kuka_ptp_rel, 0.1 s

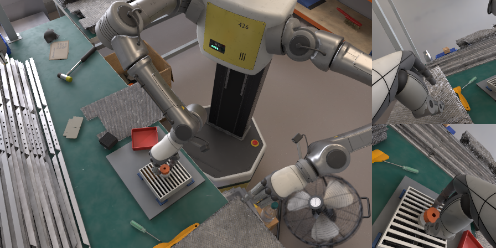R joints 108 22 -109 91 -105 74 -55, 590 15 81, 0 -1 -100, 86 -50 0, 16, tips 15 28 134, 16 73 135, 7 48 68, -12 47 60. L joints 27 94 -44 128 29 -11 72, 589 307 219, 33 -41 -85, -82 32 -47, 23, tips 14 -23 134, 16 -78 135, 7 -47 80, -11 -43 72. Torso joints 656. Base. Camera 977 303 1026, -51 -28 -82, -51 86 2

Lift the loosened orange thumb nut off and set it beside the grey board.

R: PTP_REL {A1 0.24, A2 0.24, A3 0.13, A4 0.19, A5 0.19, A6 0.11, A7 -0.16}
R: GRIP(1.0)
L: PTP_REL {A1 0.05, A2 -0.59, A3 0.11, A4 0.31, A5 -0.32, A6 -0.82, A7 0.09}
L: GRIP(23.2)
